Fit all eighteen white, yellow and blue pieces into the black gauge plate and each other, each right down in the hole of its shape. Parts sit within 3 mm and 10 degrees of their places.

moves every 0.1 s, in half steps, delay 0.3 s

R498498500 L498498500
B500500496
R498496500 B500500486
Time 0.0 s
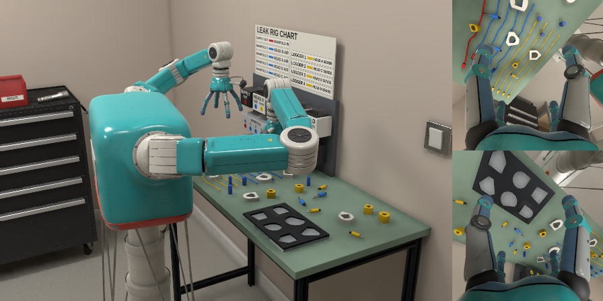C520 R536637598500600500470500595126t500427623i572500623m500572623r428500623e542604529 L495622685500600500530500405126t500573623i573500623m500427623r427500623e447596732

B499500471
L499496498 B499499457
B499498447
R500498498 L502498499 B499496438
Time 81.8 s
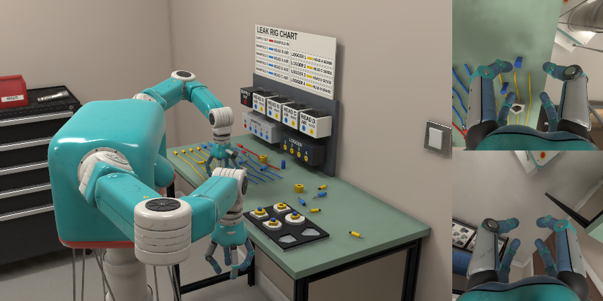C520 R499663494500600500598500519041t500472623i528500623m500527623r473500623e471600428 L493672654500600500470500405067t500540623i540500623m500460623r460500623e448597711

R500496500 L474514572502512500500
L486522542500508500500
L494526517
L499520504
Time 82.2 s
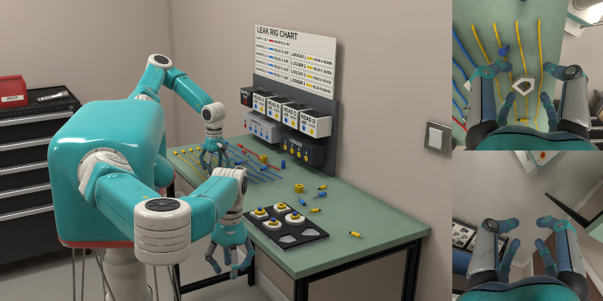C520 R499663494500600500598500519041t500472623i528500623m500527623r473500623e471600428 L486674676500600500460500409067t500540623i540500623m500460623r460500623e432585710

L501512502
hold
hold
hold
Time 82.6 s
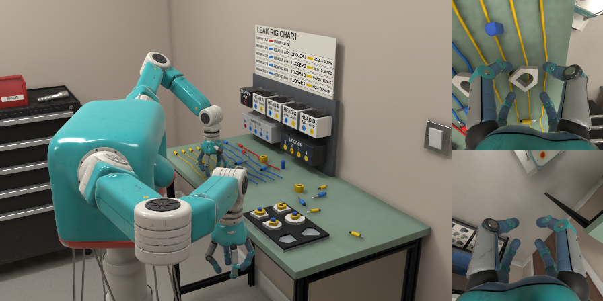C520 R499663494500600500598500519041t500472623i528500623m500527623r473500623e471600428 L485679680500600500457500410067t500540623i540500623m500460623r460500623e433586711

L500506502500498500500t500495500i495500500m500505500r505500500
L501516504
L501516504500498500500t500495500m500505500r505500500
L500510502t500495500i495500500m500505500r506500500
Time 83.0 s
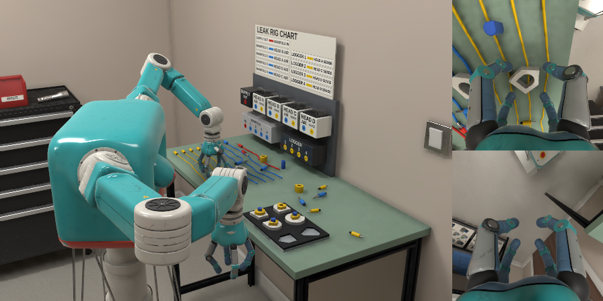C520 R499663494500600500598500519041t500472623i528500623m500527623r473500623e471600428 L485680680500600500458500409067t500540623i540500623m500460623r460500623e433587711

Lt500495500i495500500m500505500r506500500
Lt500495500i495500500m500506500r506500500
L500498500t500495500i495500500m500506500r506500500
Lt500501500i495500500m500501500r506500500
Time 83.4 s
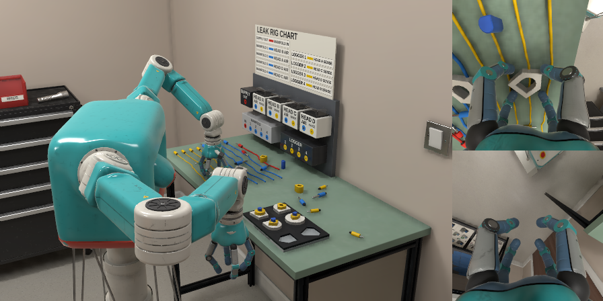C520 R499663494500600500598500519041t500472623i528500623m500527623r473500623e471600428 L485684681500600500459500409055t500534623i534500623m500466623r466500624e434589711

Li495500500r506500499
Li495500500r501500499
L498496500i495500500
L498490501t500496499i496500499m500506498r506500498
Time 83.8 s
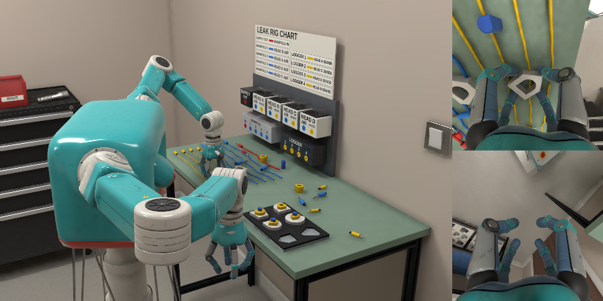C520 R499663494500600500598500519041t500472623i528500623m500527623r473500623e471600428 L485684681500600500459500409050t500532623i529500623m500468624r471500624e434589711

L500474502t500489497i488500495m500516495r516500495
L502456500t500484495i480500491m500523491r524500491
L505444495t500484494i478500489m500524490r525500489
L511442488500504500500i479500490r525500489
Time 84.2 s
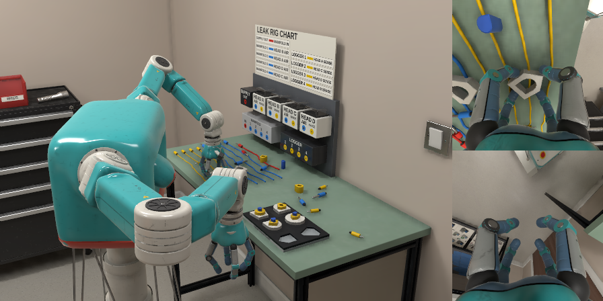C520 R499663494500600500598500519041t500472623i528500623m500527623r473500623e471600428 L485683681500600500459500409049t500532623i526500623m500469623r472500623e433588711

L535458465500508500500
L559478443500512500500i480500491
L580492425500516500500e596568505
L587496414500518500500
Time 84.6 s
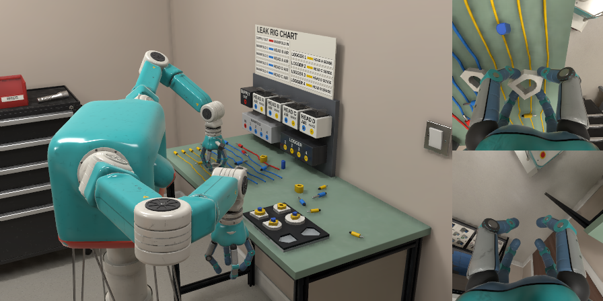C520 R499663494500600500598500519041t500472623i528500623m500527623r473500623e471600428 L488672679500600500457500410045t500529622i524500622m500471623r473500623e433586710

L587494404500518500500
L583494399500518500500
L575494395500518500500
L566494393500518498500
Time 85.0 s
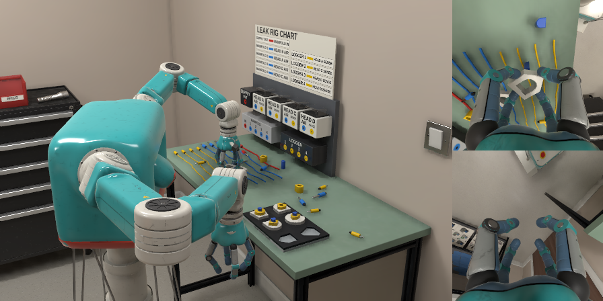C520 R499663494500600500598500519041t500472623i528500623m500527623r473500623e471600428 L505671662500600500446500416045t500529622i524500622m500471623r473500623e457601708

L557496393500518498500
L553498394500518498500
L550498389500518500500
L549496384500518500500e579510404
